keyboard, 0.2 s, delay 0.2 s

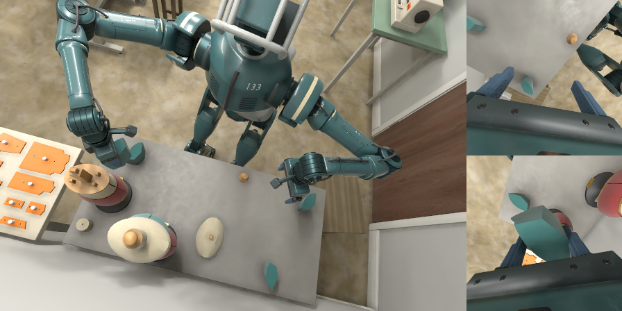R -264 766 270, 1 100 -1, 44 -1 -90, 64. L 299 791 197, 0 100 0, -14 0 99, 106. Base. Camera 1835, 14 93 34, 99 -15 0

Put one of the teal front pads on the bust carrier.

R> a46 r16 w1 e10 x12
